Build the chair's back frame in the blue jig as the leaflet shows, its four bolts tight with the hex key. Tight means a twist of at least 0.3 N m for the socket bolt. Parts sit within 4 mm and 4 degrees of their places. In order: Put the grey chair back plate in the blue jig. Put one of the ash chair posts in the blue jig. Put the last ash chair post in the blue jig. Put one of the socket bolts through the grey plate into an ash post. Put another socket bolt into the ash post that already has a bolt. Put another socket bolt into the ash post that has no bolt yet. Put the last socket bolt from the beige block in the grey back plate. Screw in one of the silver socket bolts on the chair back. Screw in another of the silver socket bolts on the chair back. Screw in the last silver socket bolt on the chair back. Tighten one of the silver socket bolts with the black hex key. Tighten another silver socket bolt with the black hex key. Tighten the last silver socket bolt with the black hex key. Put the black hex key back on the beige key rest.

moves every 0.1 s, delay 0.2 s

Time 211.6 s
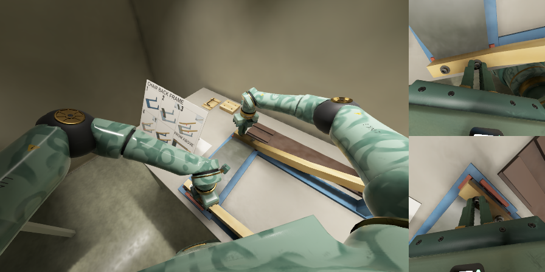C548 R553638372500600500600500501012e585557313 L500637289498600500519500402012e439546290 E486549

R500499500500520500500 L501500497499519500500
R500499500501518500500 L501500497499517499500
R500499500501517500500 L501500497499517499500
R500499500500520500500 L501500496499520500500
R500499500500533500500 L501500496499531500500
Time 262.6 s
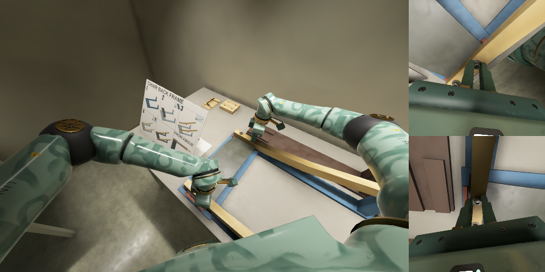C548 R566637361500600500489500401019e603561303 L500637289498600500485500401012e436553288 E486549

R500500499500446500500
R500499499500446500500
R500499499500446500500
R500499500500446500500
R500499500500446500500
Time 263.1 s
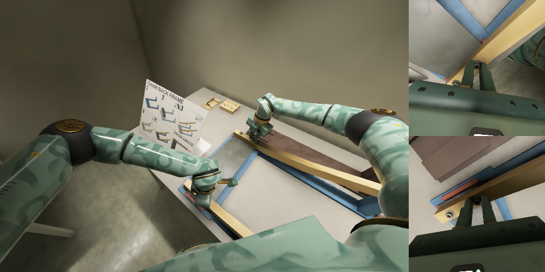C548 R566638361501600500571499429019e603558304 L500637289498600500485500401012e436553288 E486549

R500499499500449500500
R500499499500468500500
R500500499500488500500
hold
hold
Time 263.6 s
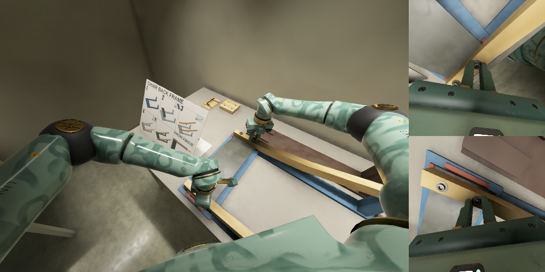C548 R566637361501600500600499500019e602556304 L500637289498600500485500401012e436553288 E486549

R500499500500523500490
R500499500500546500500
R500499500500555500500
R500499499501554500500
R500499499501555500500e501502499
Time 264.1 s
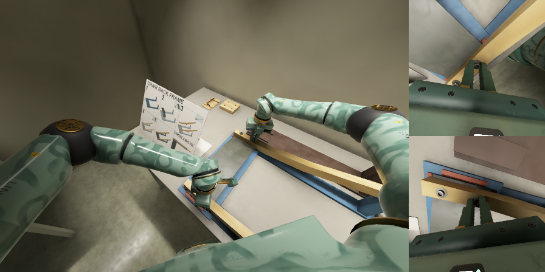C548 R566637361501600500591499459012e602557304 L500637289498600500484500401012e436553288 E486549

R500499499500480500500
R500499500
hold
hold
hold
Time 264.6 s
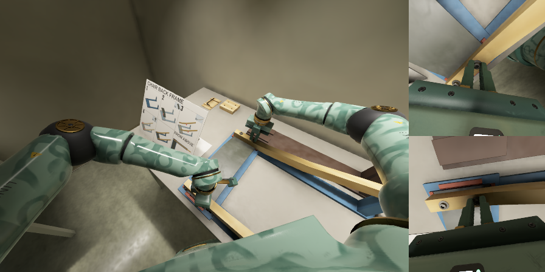C548 R566637361501600500586499449012e603557304 L500637289498600500485500401012e436553288 E486549

R500499500500500500512 L500500499500500500514
L500500499500500500512
L500499500
R500500499
R500496499 L499494501501499499500
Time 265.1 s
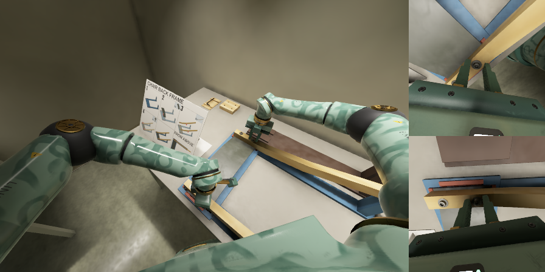C548 R566637361501600500586499449024e602557304 L500637289498600500484500401024e436553289 E486549

R501490500500501500500 L498484502502498499500
R503488504501502498500 L491472506504494496500
R506492509502504494500 L482461512507489491500
R511498521506506490504 L472453518510485487500
R517503535512508486500 L466451521511482486500
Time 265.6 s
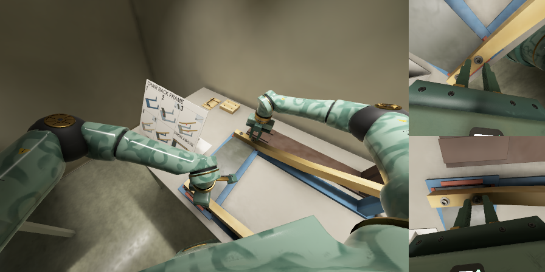C548 R567634363504600501584497446024e602555305 L496626292505600507494507400024e426546288 E486549

R523507544518510485506 L463452522510481485500
R527509548522510485500 L461453522509482485500
R525509542521508487500 L457455522509482485500
R520506532517506490500 L454458522508482485500
R513503519511503494500 L452461521507483485500
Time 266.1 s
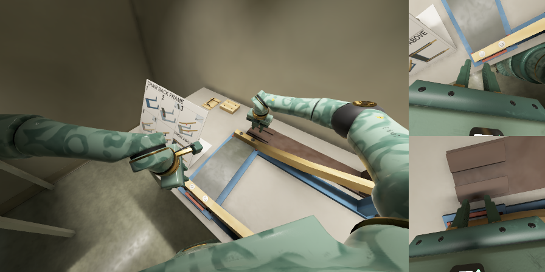C548 R579637384530591527573495432030e592559310 L477601303525592530529522407024e393538273 E486549

L450463521506484485500
R501500501 L448464520505484485500
R500499500501500500500 L446465519505484486500
L445468518504485487500
L443469518503486487500
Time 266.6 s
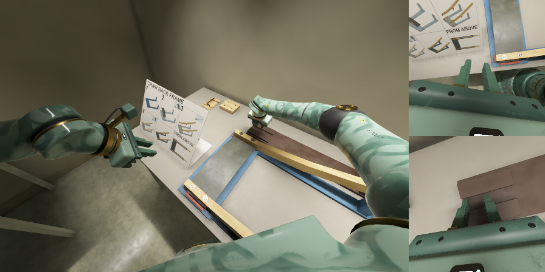C548 R583638389536587534571498430030e590561310 L450581313537579549561519423024e371538244 E486549

L444471516503486487500
R500500500 L448474513502488489500
L457478509501490492500
L468484507501493494500
L476488504501495496500
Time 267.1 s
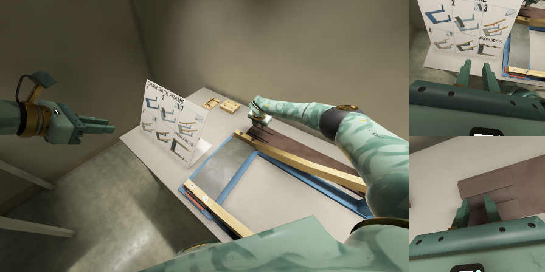C548 R583638389536587534571498430030e590561310 L423566320541568561579506440024e365537224 E486549

L476488504501495496500
L480490503500496497500
L490496501
hold
hold
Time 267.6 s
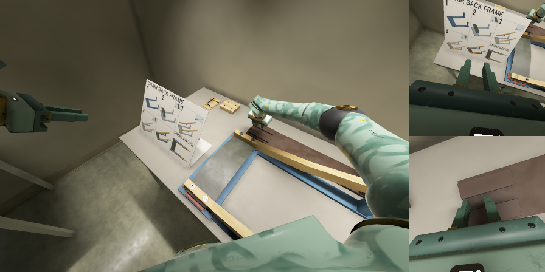C548 R583638389536587534571498430030e590561310 L413561322541565564584502445024e365537220 E486549

hold
L500499499
B502501500
B505502501
B507503502
B509504503
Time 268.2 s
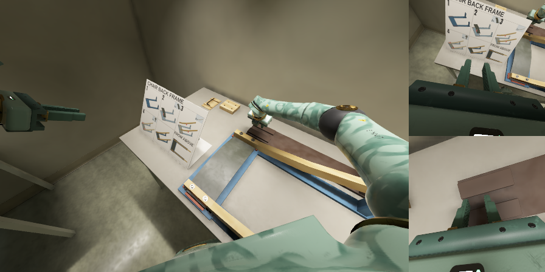C548 R583638389536587534571498430030e590561310 L412561322540565564584502445024e364537220 E486549

B512505503
B514506503
B516507504
B518508504
B520509505
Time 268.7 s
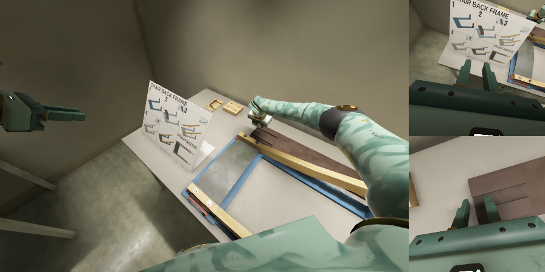C548 R583638389536587534571498430030e589561311 L412561322540565564584502445024e364537221 E486549

B522510505
B523511506
B525511506
B526512506
B527512507
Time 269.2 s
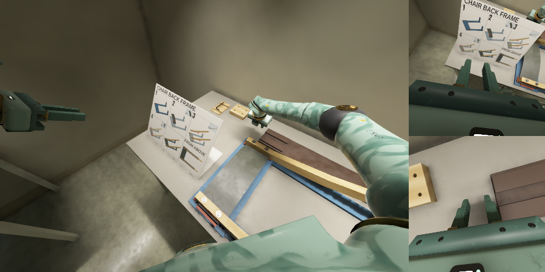C548 R583638389536587534571498430030e590561310 L413561322540565564584502445024e365537220 E486549

B528513507
B529513507
B529513507
B529513507
B529513507
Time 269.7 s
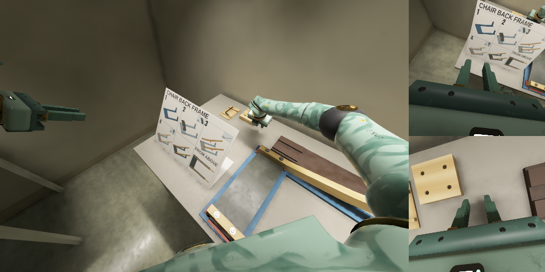C548 R583638389536587534571498430030e589561312 L413561322540565564584502445024e364537221 E486549

B529513507
B528512507
B527512507
B527512507
B526512506
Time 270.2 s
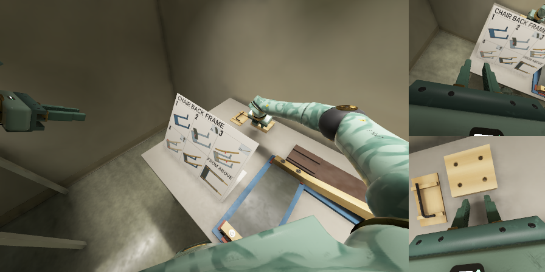C548 R583638389536587534571498430030e590561310 L413561322541565564584502445024e364537220 E486549

B525511506
B523510506
L501499499 B522510505
B520509504
B518508504
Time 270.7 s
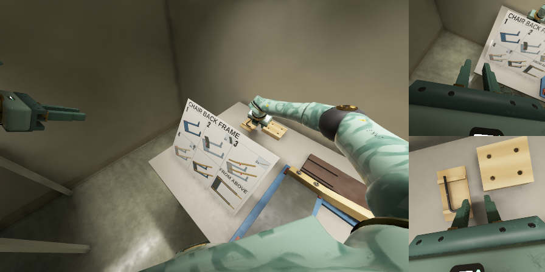C548 R583638389536587534571498430030e590561310 L412561322540565564584502445024e364537220 E486549

B516507504
R501499499 B514506504
B511505503
B509504502
B507503502
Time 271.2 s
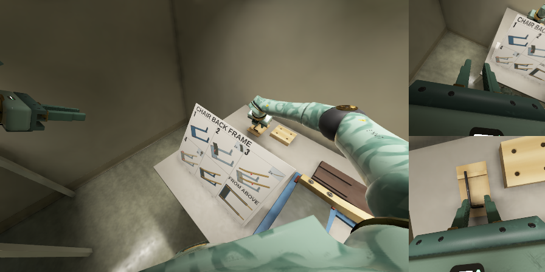C548 R583638389536587534571498430030e590561310 L413561322541565564584502445024e365537220 E486549

B504502501
hold
hold
hold
hold
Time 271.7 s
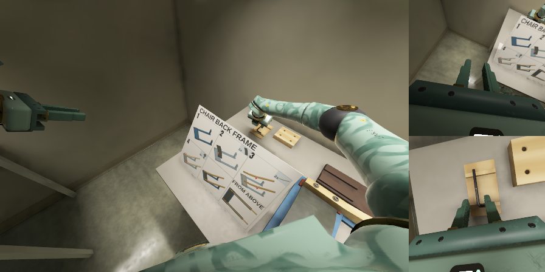C548 R583638389536587534571498430030e590561310 L413561322541565564584502445024e365537220 E486549

hold
R505505505503503498500
R510511509506505496500
R509517508505505497500
R506519505e482510503
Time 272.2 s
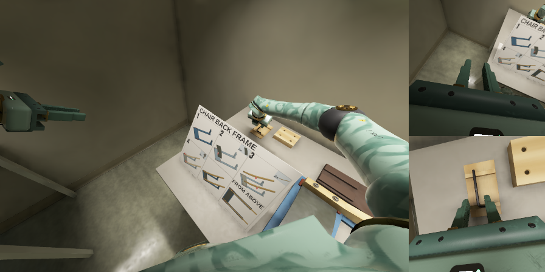C548 R585640391540584536568499427030e587563311 L412561322540565564584502445024e364537220 E486549

R503517503501501499500e483508502
R502512502
R501507500
hold
hold
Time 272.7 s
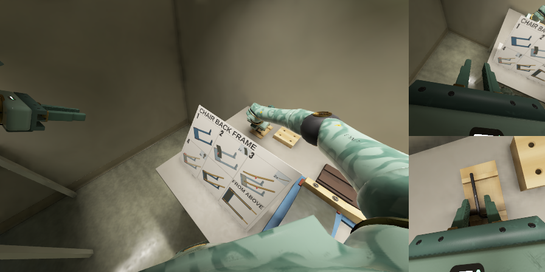C548 R587648393542583537567500425030e580567311 L413561322540565564584502445024e365537220 E486549

R500499500500500500484
hold
hold
hold
R501500499500500500486
